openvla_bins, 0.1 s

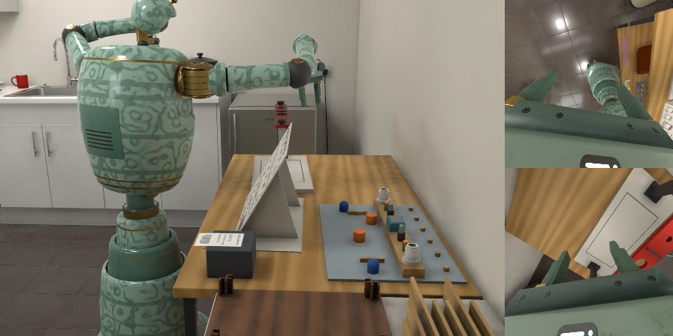R 223 -252 1984, 13 96 25, -72 26 -64, 72. L -439 -398 2212, 2 96 28, 84 14 -52, 110. Base. Camera 609, -2 -96 -28

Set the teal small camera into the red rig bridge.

138 136 114 126 118 124 167 128 128 128 128 128 128 255 128 128 128
